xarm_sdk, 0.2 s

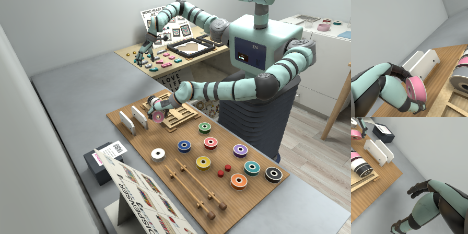R 492 -383 182, 0 0 -100, 100 0 0, 68, tips 13 -1 105, 20 80 105, 6 79 105. L 640 -63 75, 12 -31 -94, -90 37 -23, 50, tips 14 -7 105, 20 -70 105, 5 -70 105. Base. Camera 1026 655 704, -44 -65 -62, -80 59 -6
right.set_servo_cartesian([491.8, -383.2, 182.0, -180.0, -0.1, 90.0])
right.set_gripper_position(715)
right.move_thumb(12.7, -0.8, 104.7)
right.move_index(20.5, 79.6, 105.5)
right.move_middle(5.6, 79.4, 105.4)
left.set_servo_cartesian([639.9, -63.0, 75.3, -166.0, -13.8, -116.0])
left.set_gripper_position(531)
left.move_thumb(13.9, -6.9, 104.8)
left.move_index(20.1, -69.7, 105.3)
left.move_middle(5.4, -70.0, 105.5)
base.move(0.0, 0.0, 0.0)

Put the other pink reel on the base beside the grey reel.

right.set_servo_cartesian([491.8, -383.3, 181.9, -180.0, 0.0, 90.0])
right.set_gripper_position(712)
right.move_index(20.4, 79.8, 105.4)
right.move_middle(5.6, 79.9, 105.4)
left.set_servo_cartesian([624.6, -69.9, 77.1, -168.4, -22.0, -110.3])
left.set_gripper_position(375)
left.move_thumb(14.7, -20.4, 103.8)
left.move_index(19.7, -63.5, 105.4)
left.move_middle(5.3, -63.0, 104.4)
